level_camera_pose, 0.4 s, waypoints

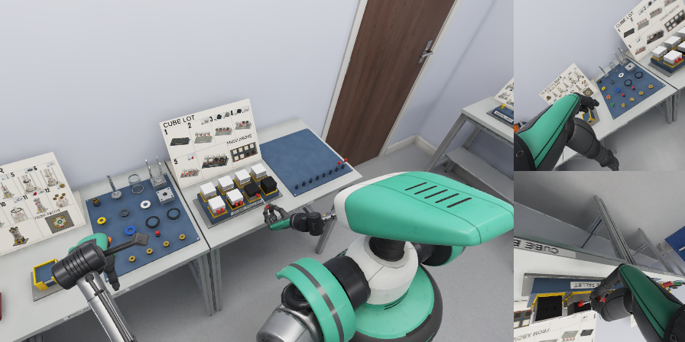R 107 940 694, -54 5 84, -45 83 -34, 1, tips 16 36 124, 23 49 125, 6 55 125, -10 43 56, -22 42 51. L -310 684 324, 0 100 -1, 51 -1 -86, 96, tips 15 12 123, 21 -106 124, 4 -106 125, -13 -107 122, -28 -104 102. Base. Camera 1017, 4 72 69, 100 -6 0
R527735423446505584455583466001t500500500i500500500m500500500r500500500l500500500 L423671331500600499551499414096t500500500i500500500m500500500r500500500l500500500 B500500500

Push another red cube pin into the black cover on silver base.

R520736425442500581458586470000t500509498i500502500m500494497l501499501
